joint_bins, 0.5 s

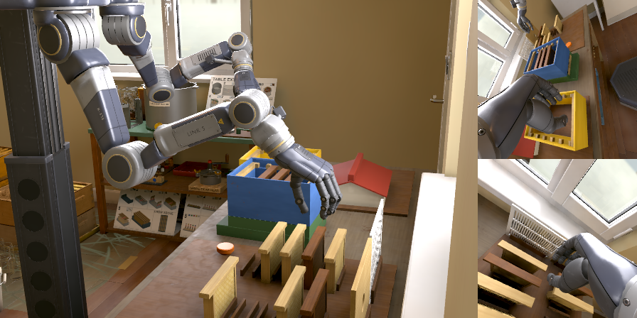R joints 25 33 -9 80 9 -72 1, 602 -345 196, 7 5 -100, 97 -25 5, 28, tips 15 25 124, 21 68 126, 5 69 125, -13 69 122, -27 71 110. L joints 75 49 -62 92 84 -102 -69, 405 311 242, 0 -1 -100, -22 98 -1, 29, tips 15 -25 124, 21 -69 126, 4 -69 126, -12 -69 121, -28 -71 109. Torso joints 726. Base. Camera 550 -1387 605, -9 95 -28, 100 9 -2

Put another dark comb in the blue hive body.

155 149 140 78 153 151 81 75 128 128 128 128 128 128 128 128 128 128 128 128 128 128 128 128 128 128 128 128 128 128 77 128 128 128 128 128 128 128 128 128 128 128 128 128 128 128 128 128 128 128
